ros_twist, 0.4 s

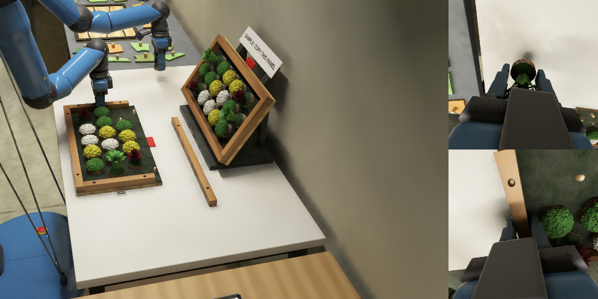R 345 116 24, 0 0 -100, 0 -100 0, 31. L 614 355 65, 0 0 -100, 0 -100 0, 52. Base. Camera 172 -1651 1027, 29 78 -55, 95 -30 8

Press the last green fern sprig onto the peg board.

right_twist: {linear: {x: 0.000, y: 0.000, z: 0.000}, angular: {x: 0.00, y: 0.00, z: 0.00}}
right_gripper: {position: 0.031}
left_twist: {linear: {x: -0.060, y: -0.099, z: 0.045}, angular: {x: 0.00, y: 0.00, z: 0.00}}
left_gripper: {position: 0.041}
cmd_vel: {linear: {x: 0.000, y: 0.000}, angular: {z: 0.000}}
